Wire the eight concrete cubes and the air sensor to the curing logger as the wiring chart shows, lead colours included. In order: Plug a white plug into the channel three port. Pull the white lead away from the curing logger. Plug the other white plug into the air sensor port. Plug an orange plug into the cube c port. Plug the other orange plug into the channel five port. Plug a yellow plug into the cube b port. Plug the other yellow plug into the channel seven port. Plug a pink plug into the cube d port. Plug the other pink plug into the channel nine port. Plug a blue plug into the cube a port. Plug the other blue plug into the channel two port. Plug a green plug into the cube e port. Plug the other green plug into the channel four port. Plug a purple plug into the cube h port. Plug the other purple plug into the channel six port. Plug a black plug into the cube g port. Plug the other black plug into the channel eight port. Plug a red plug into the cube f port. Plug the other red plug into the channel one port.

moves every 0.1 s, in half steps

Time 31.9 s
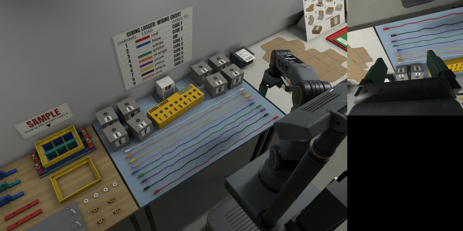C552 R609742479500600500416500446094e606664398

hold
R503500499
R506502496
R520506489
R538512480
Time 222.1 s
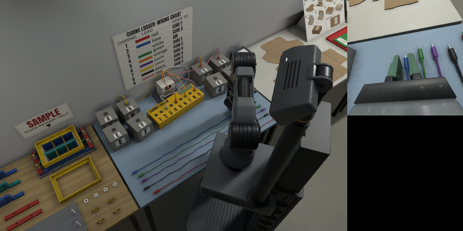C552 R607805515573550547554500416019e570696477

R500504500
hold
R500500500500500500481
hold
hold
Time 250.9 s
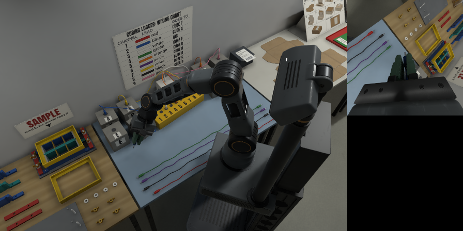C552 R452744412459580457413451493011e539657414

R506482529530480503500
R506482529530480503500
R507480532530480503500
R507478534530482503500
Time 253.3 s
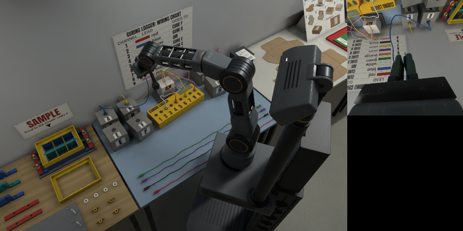C552 R458704477469587539422501437011e548655415

R511494586500522500500
R510514584502522501500
R512536576502522501500
R511554567500520500500
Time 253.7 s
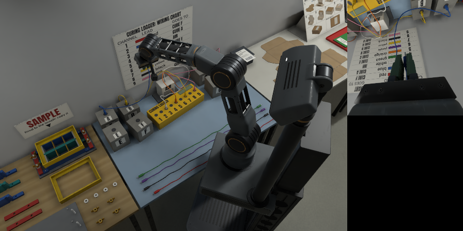C552 R461709494476587543413501450011e542657422

R512568550500516500500
R514580533502512501500
R515590511502508501500
R515594500500504500500
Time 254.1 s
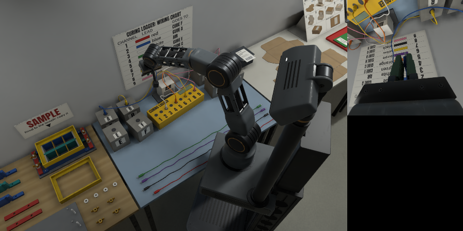C552 R464726500479587546410501457011e539659427

R516596494500504500500
R517596492
R517596488500502500500
R519596487
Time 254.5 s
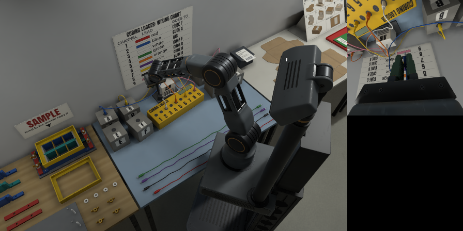C552 R467747498480587546409501459011e536661429

R519594482
R520594481
R522592477
R523588478
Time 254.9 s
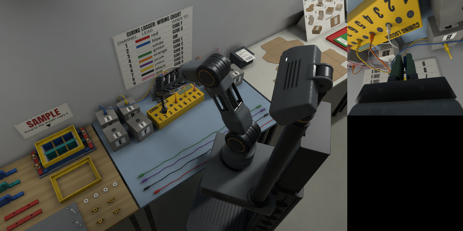C552 R472766494480587546409501459011e531665433

R520580481
R516572485
R511560490
R507546494
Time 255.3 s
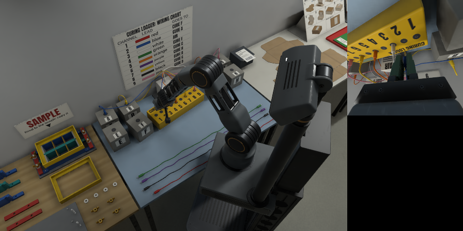C552 R475781491480587546409501459011e526669436

R503532497
R501522498
R500512500
R499506502
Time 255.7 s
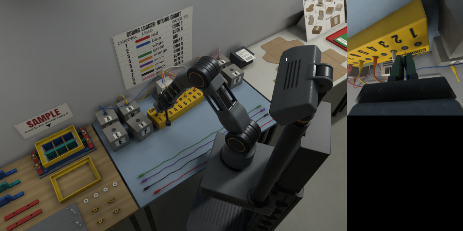C552 R475785491480587546409501459011e523672438

hold
hold
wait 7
R500502500
R500506500501500498500
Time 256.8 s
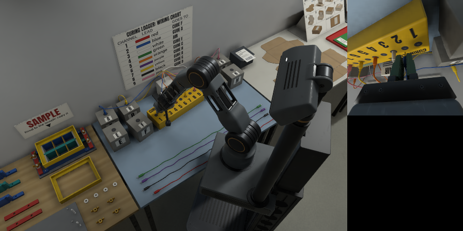C552 R475785491480587546409501459011e523672439

R498510499499500497500
R498510499499500497500
R498512499
R500512500
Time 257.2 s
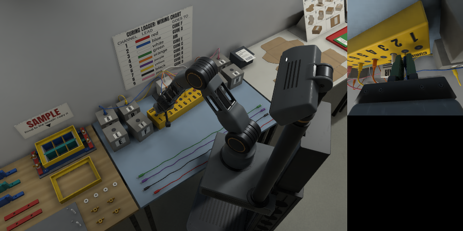C552 R475788491482587546409502459011e521673439

R500510500
R500508500
R500508500
hold
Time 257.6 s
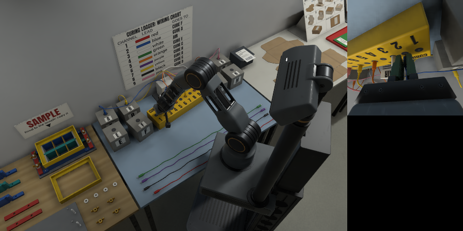C552 R474789491481587546409502459011e520675440

R500504500
R500504500
hold
hold
hold
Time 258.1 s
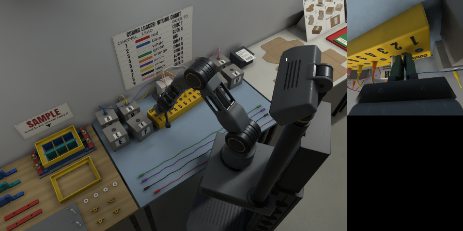C552 R474789491481587546409502459011e520675440

R500504500
R500508500
R500512500
R500514500
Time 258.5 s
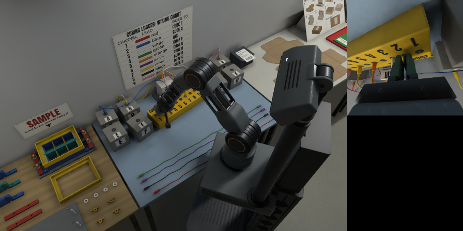C552 R475790491481587546409502459011e520675440

R500516500
R500518500
R500518500
R500514500
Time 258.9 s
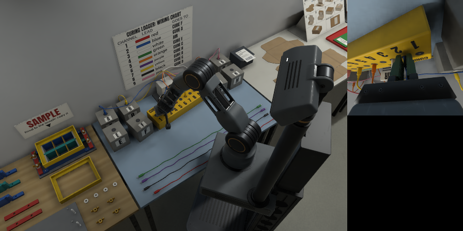C552 R474791491481586547409502459011e519676441

R500516500
hold
hold
R500512500
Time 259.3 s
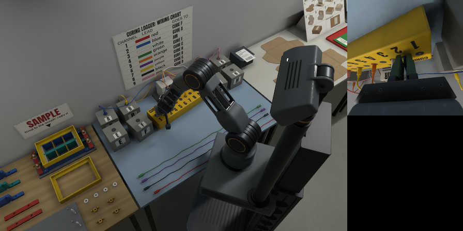C552 R474791491481586547409502459011e519676441

R500508500
R500504500
R500502500
R500500500
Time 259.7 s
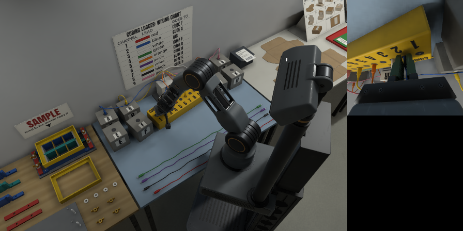C552 R474791491481587546409502459011e519676441

R500498500
R500496500
hold
hold
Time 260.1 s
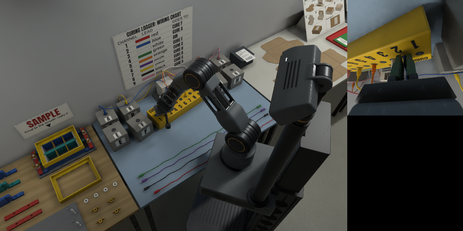C552 R474791491482587545409502459011e519676441

R500498500
R500500500500500500515
R500500500500500500508
hold
hold
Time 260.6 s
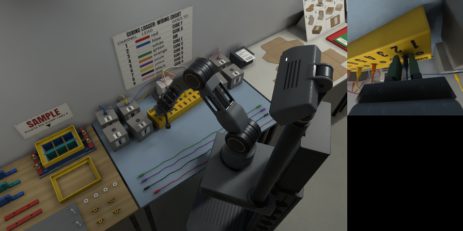C552 R474791491481587545409502459025e519676441

hold
hold
hold
hold
R500498500
